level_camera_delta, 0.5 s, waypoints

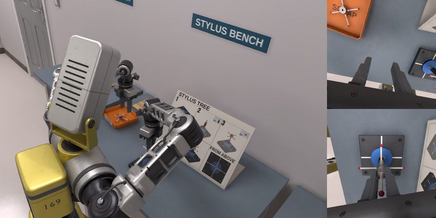R -1 789 873, 0 100 0, 53 0 85, 15. L -133 731 1074, 0 100 0, 71 0 -70, 42. Base. Camera 927, 4 56 83, 100 -7 0

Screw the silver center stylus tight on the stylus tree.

R500500500500500500515 L500500500 B500500500
